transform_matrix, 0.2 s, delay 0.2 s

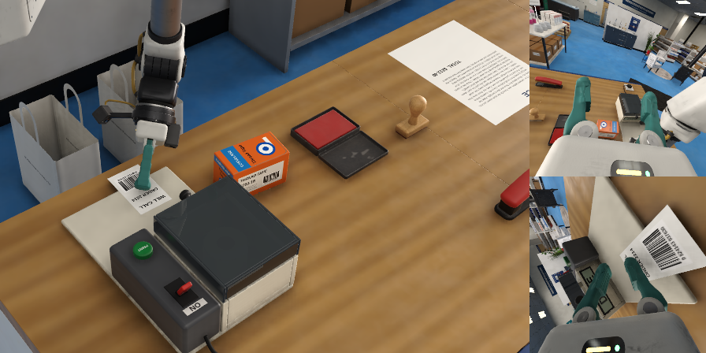R 326 -218 46, -5 -76 -65, -15 65 -75, 20. L 464 -1 412, 55 -83 -7, -83 -56 5, 72. Camera 516 -1106 951, 0 71 -70, 99 7 7
right matrix: -0.987 -0.151 -0.051 0.326 -0.060 0.648 -0.759 -0.218 0.147 -0.747 -0.649 0.046; gripper: 0.020
left matrix: 0.082 -0.829 0.553 0.464 -0.029 -0.557 -0.830 -0.001 0.996 0.052 -0.070 0.412; gripper: 0.072

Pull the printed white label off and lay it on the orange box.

right matrix: -0.904 -0.426 0.046 0.319 -0.303 0.560 -0.771 -0.210 0.303 -0.711 -0.635 0.044; gripper: 0.030
left matrix: 0.081 -0.829 0.554 0.464 -0.029 -0.557 -0.830 -0.001 0.996 0.051 -0.070 0.412
